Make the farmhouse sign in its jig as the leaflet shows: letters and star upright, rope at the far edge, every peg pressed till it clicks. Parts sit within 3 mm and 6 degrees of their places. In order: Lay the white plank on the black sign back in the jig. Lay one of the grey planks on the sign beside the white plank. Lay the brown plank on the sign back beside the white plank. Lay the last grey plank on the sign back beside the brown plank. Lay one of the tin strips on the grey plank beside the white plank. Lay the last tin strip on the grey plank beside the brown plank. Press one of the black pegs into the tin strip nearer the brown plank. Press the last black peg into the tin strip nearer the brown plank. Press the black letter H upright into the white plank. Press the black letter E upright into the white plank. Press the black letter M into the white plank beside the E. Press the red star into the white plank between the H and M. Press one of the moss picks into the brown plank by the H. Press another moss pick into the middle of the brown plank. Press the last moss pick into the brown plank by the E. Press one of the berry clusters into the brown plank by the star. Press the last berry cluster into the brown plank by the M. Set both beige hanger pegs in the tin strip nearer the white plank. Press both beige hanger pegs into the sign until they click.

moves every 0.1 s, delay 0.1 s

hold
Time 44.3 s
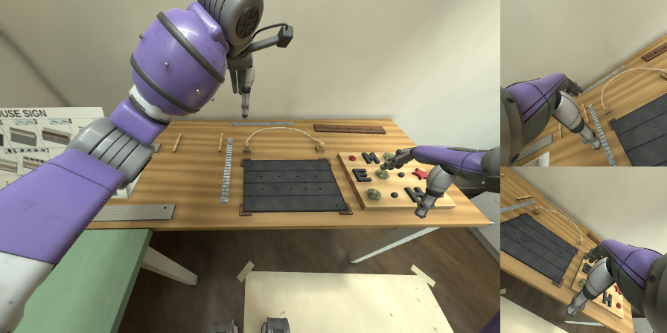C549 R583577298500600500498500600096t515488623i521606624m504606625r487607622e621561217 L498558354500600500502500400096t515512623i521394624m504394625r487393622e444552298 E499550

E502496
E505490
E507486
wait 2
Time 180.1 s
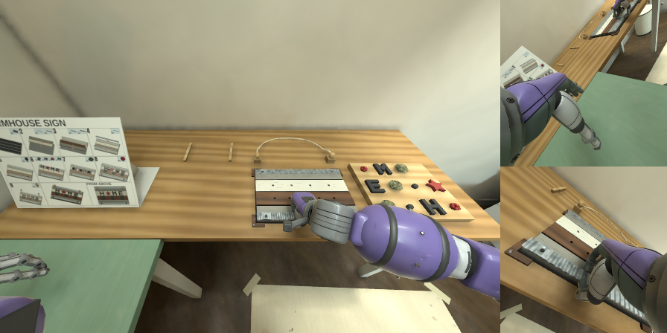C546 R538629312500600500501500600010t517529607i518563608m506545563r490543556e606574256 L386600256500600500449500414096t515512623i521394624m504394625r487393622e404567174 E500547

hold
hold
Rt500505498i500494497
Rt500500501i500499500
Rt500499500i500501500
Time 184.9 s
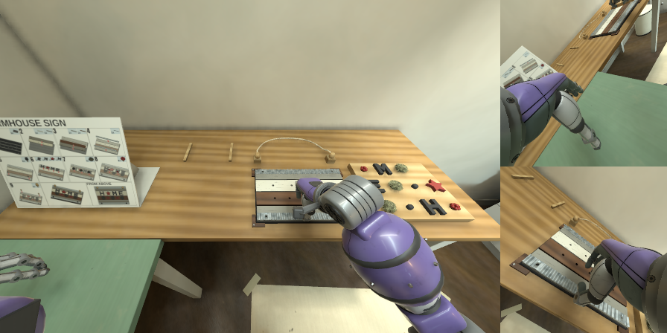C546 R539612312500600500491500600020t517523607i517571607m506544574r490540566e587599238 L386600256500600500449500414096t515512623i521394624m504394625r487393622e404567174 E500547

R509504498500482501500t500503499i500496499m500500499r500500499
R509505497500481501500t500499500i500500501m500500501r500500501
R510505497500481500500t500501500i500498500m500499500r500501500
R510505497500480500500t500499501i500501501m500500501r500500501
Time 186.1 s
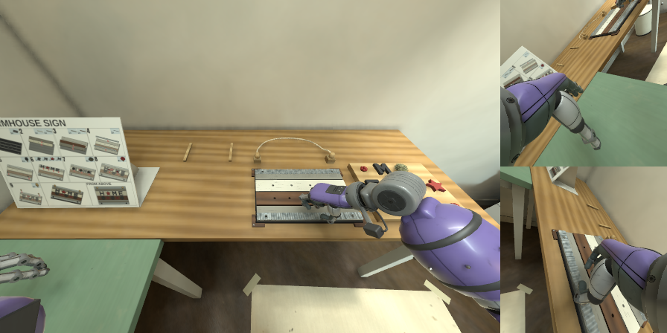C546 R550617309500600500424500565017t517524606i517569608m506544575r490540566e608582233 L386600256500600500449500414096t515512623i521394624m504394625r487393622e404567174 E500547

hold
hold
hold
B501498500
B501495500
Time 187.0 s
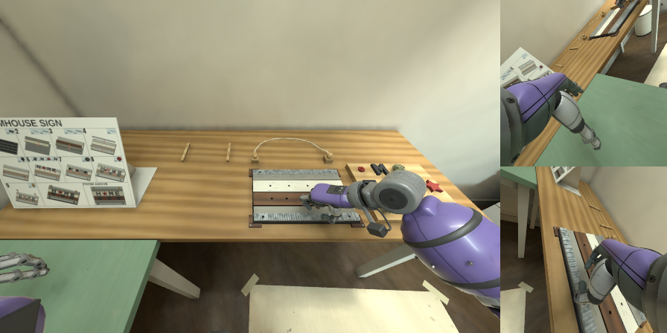C546 R550617309500600500423500564017t517524606i517569608m506544575r490540566e609582234 L386600257500600500449500414096t515512623i521394624m504394625r487393622e405567175 E500547

B503476499
B503473499
B504470500
B504468500
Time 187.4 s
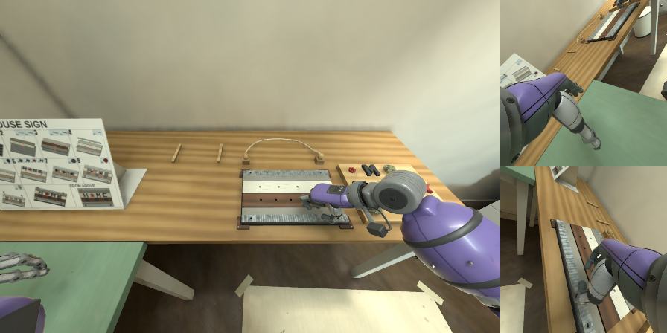C546 R550617309500600500423500564017t517524606i517569608m506544575r490540566e609582234 L386600256500600500449500414096t515512623i521394624m504394625r487393622e405567175 E500547

B505465499
B505463499
B505462500
B505461500
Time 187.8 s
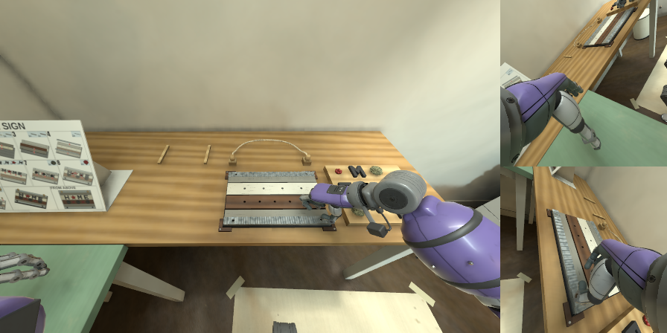C546 R550617309500600500423500564017t517524606i517569608m506544575r490540566e610582234 L386600256500600500449500414096t515512623i521394624m504394625r487393622e406567174 E500547

B505461499
B505462499
B505461499
B505462499
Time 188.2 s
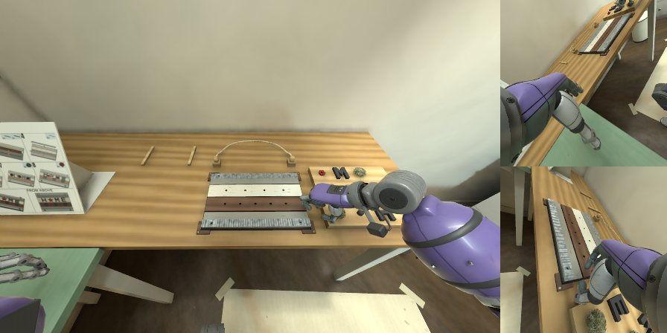C546 R550617309500600500423500564017t517524606i517569608m506544575r490540566e610582234 L386600256500600500449500414096t515512623i521394624m504394625r487393622e406567175 E500547

B505463499
B505465500
B504466500
B504469500
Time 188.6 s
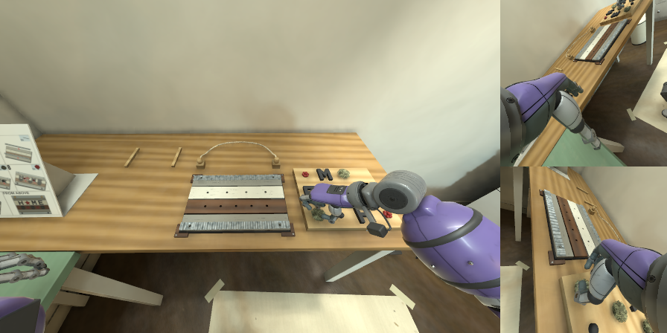C546 R550617309500600500423500564017t517524606i517569608m506544575r490540566e609582234 L386600256500600500449500414096t515512623i521394624m504394625r487393622e405567174 E500547

B504471499
B504474499
B503477500
B502481500
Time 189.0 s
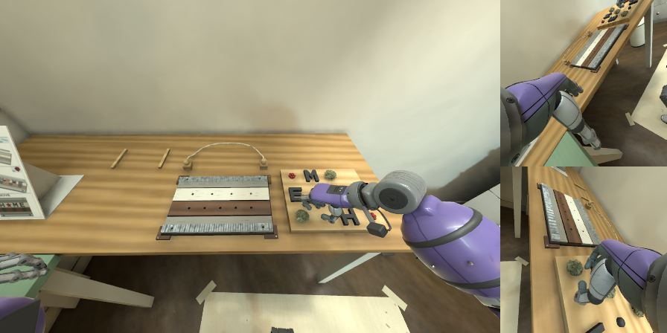C546 R550617309500600500423500564017t517524606i517569608m506544575r490540566e608582234 L386600256500600500449500414096t515512623i521394624m504394625r487393622e405567174 E500547

B502485500
B502489500
B501493500
B500496500
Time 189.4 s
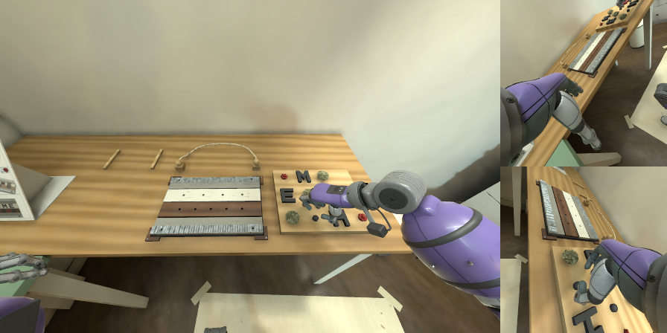C546 R550617309500600500423500564017t517524606i517569608m506544575r490540566e608582233 L386600256500600500449500414096t515512623i521394624m504394625r487393622e404567174 E500547

hold
hold
hold
hold
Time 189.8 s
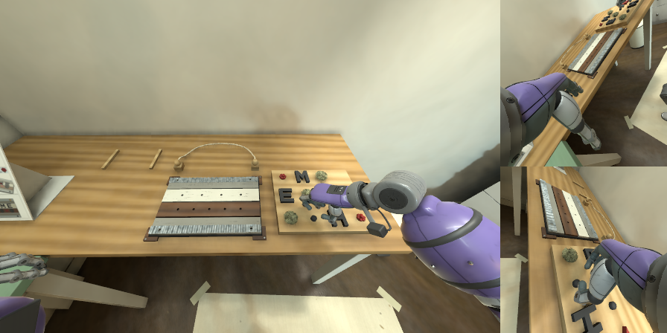C546 R550617309500600500423500564017t517524606i517569608m506544575r490540566e608582233 L386600256500600500449500414096t515512623i521394624m504394625r487393622e404567174 E500547

hold
hold
Re508490503
Re518475507
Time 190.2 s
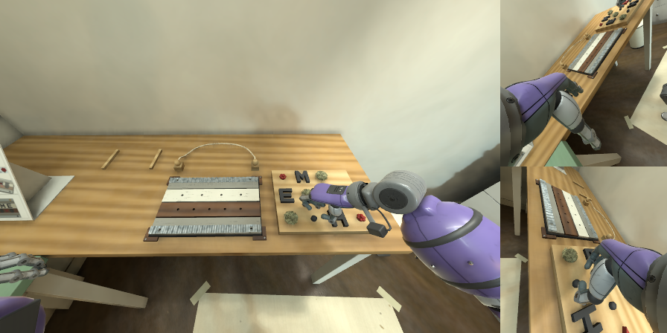C546 R550617309500600500423500564017t517524606i517569608m506544575r490540566e609581234 L386600256500600500449500414096t515512623i521394624m504394625r487393622e404567174 E500547

Re522467510
Re520466511
Re516469510
Re513470510
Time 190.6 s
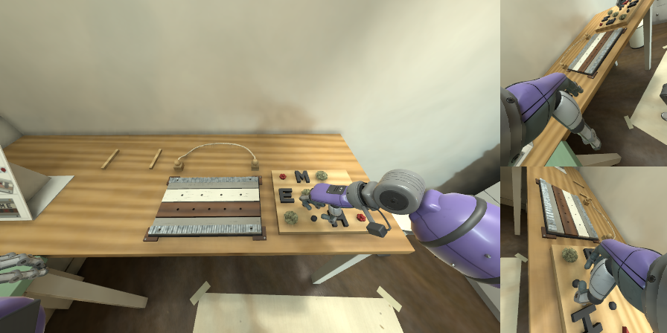C546 R550617309501600500423501564017t517524606i517569608m506544575r490540566e617567238 L386599256500600500449500414096t515512623i521394624m504394625r487393622e404567174 E500547

Re510472510
R500500500e508476509
Re506479509
Re505481508
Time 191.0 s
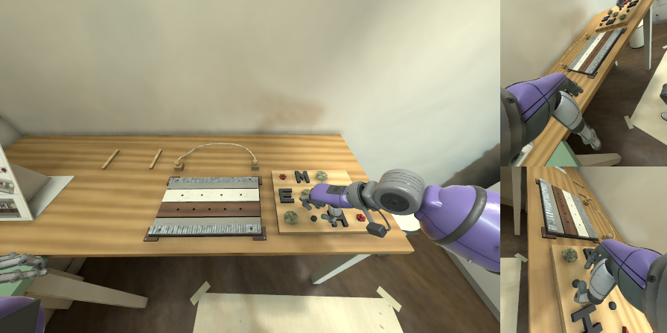C546 R550617309500600500423500564017t517524606i517569608m506544575r490540566e621557242 L386600256500600500449500414096t515512623i521394624m504394625r487393622e404567174 E500547

Re503484507
Re503484507
Re502485507
Re502484507
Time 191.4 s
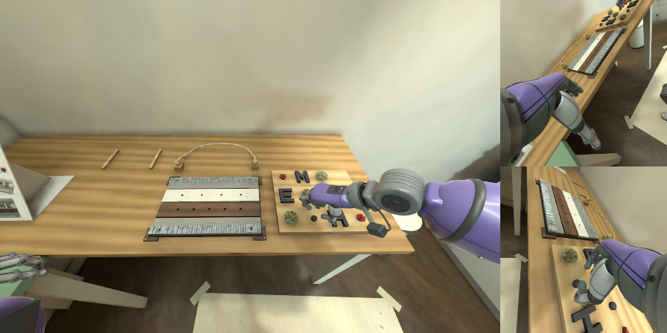C546 R550617309500600500423500564017t517524606i517569608m506544575r490540566e622550245 L386599256500600500449500414096t515512623i521394624m504394625r487393622e404567174 E500547

Re501486507
Re501487506
Re501486506
Re500487507
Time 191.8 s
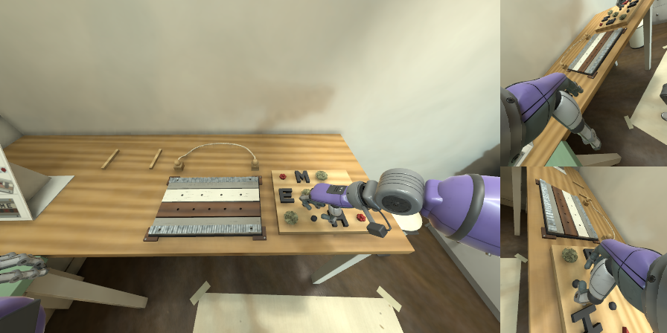C546 R550617309500600500423500564017t517524606i517569608m506544575r490540566e622544248 L386600256500600500449500414096t515512623i521394624m504394625r487393622e404567174 E500547

Re500488506
hold
hold
hold
